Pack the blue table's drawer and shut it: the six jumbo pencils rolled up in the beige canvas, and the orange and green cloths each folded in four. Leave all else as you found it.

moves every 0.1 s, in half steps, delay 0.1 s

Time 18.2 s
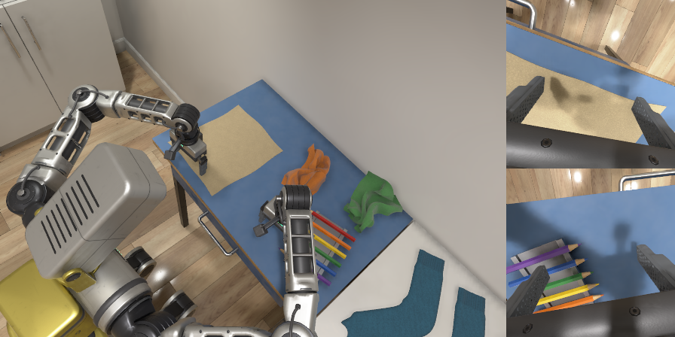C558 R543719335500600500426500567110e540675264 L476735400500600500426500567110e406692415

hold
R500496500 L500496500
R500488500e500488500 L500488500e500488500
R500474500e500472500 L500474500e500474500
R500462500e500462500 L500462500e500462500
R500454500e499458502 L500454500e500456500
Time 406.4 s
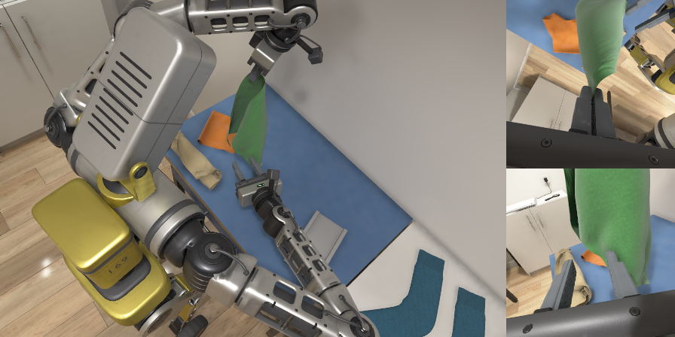C558 R515697379461524589592500540039e565667266 L516640400473595514454500411002e461604389

hold
hold
hold
hold
hold
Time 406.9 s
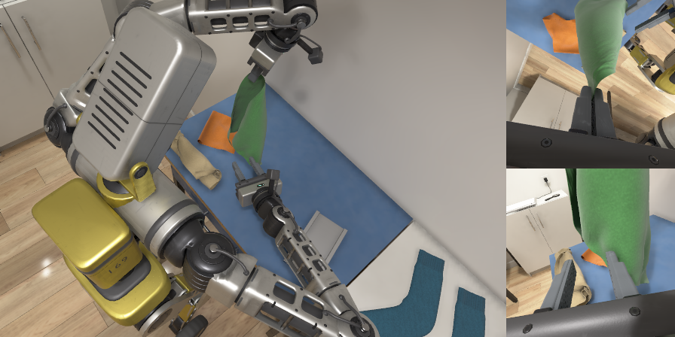C558 R515697379461524589592500540039e565667266 L516640400473595514454500411002e461604389

hold
hold
hold
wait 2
R494498508
R488498516500500500496
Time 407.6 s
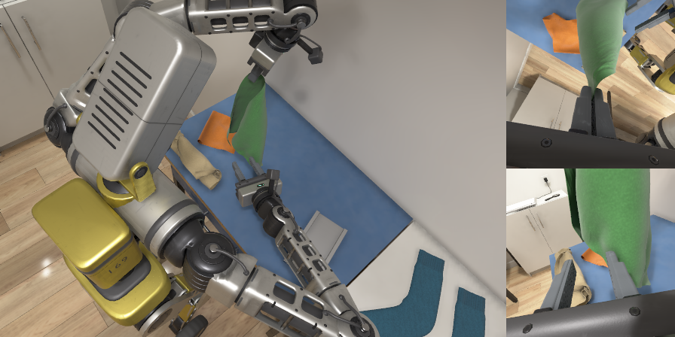C558 R515697380461524589592500540039e565667267 L516640400473595514454500411002e461604389

R483498520e510518529
R481496523
R480496526
R480498529
R483502529
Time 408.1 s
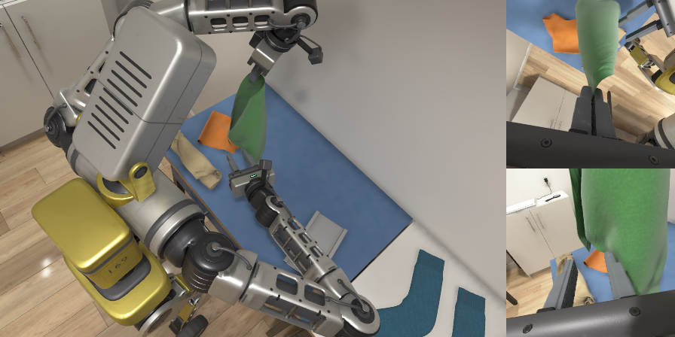C558 R510696387461524589592500540035e569672277 L516640400473595514454500411002e461604389

R484502530
R484502530
R486502529
R488502525
R491502519
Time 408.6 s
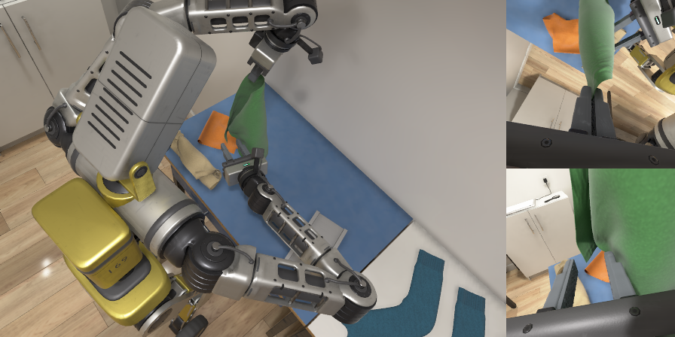C558 R505697395461524589592500540035e570675289 L516640400473595514454500411002e461604389

R495502510
hold
hold
R500498500
hold
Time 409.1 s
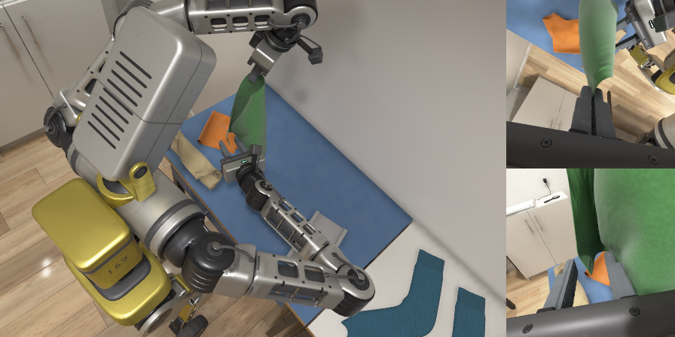C558 R505697396461524589592500540035e570676291 L516640400473595514454500411002e461604389

hold
R498504504500500500494
R497506508500500500487
R497504508
R498504504
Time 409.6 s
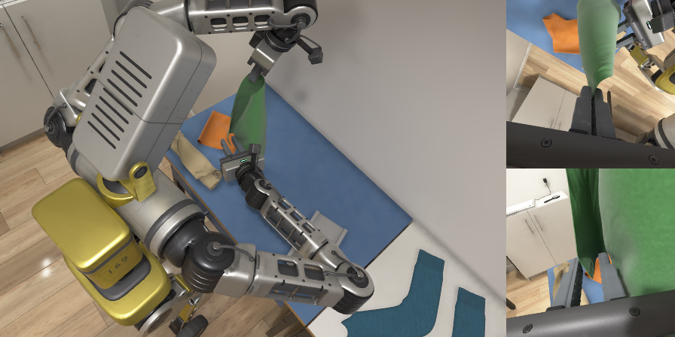C558 R504698397461524589592500540022e570677292 L516640400473595514454500411002e461604389

hold
hold
R500500500500500500492
hold
R500500500500500500494
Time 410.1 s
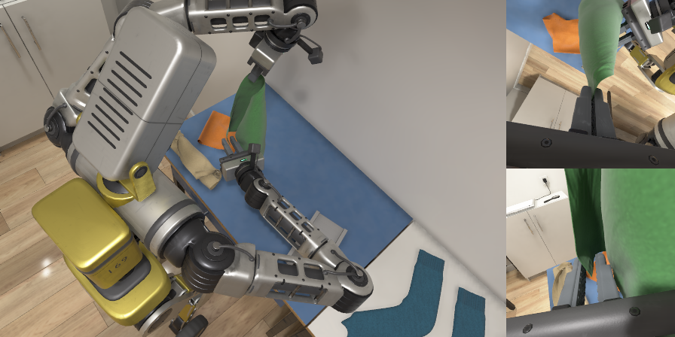C558 R504698397461524589592500540014e570677292 L516640400473595514454500411002e461604389

hold
R500500500500500500495
hold
hold
hold
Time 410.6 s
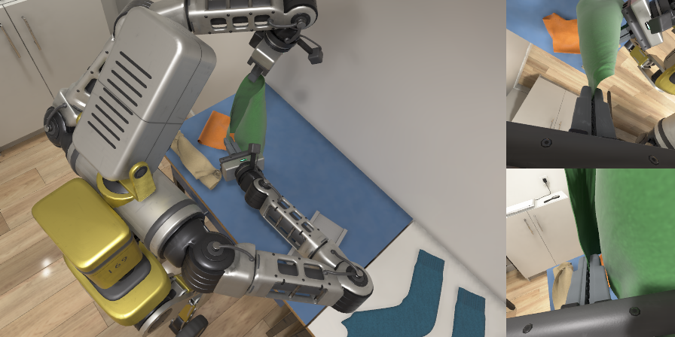C558 R504698397461524589592500540002e570677292 L516640400473595514454500411002e461604389

hold
hold
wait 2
R501500499 L500500500500498497500
R503500497499498499500 L500502500499498496500e491498511
R504498496496496498500 L500502503498496491500e485496519
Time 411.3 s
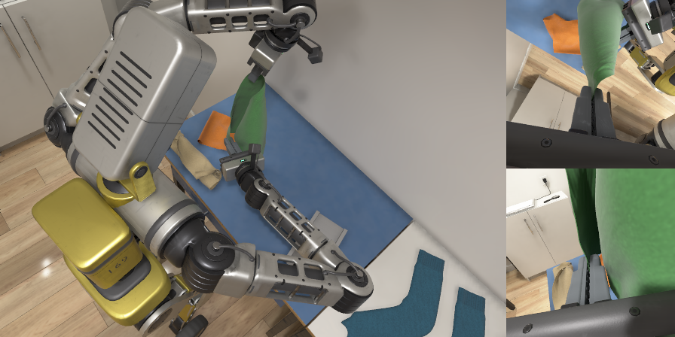C558 R504698397461525589591500540002e571676292 L516640400474596514454500411002e460603390

R509498495496494498500 L500504503496492487500
R512498492496492498500 L499504501495490483500
R515496489494492497500 L499504501494488478500
R516496488493492495500 L498504504491484478500
R519496488490490495500 L498506504488482478500e456490538
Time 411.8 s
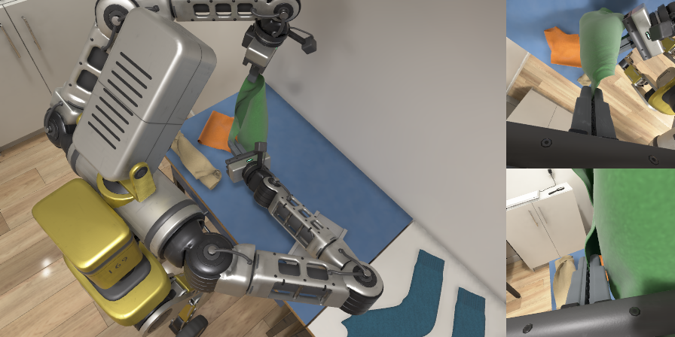C558 R508697395456529585589500546002e572668290 L516641401488599508463503407002e453600394

R519494488490490495500 L500506503487480477500e455496546
R519494488492490494500 L498506504487480480500
R518494487490490495500 L500506503485478481500e461502538
R522492485490490495500 L500506500484478482500e463506542
R525492486490492492500 L500508503484478485500
